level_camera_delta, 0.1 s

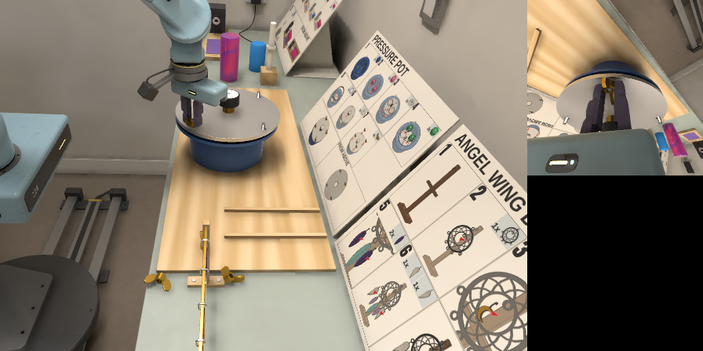R -114 411 718, 0 100 0, -88 0 48, 14. Base. Camera 549, 5 60 79, 100 -8 0

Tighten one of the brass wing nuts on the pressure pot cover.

R500500500500519500486 B500500500
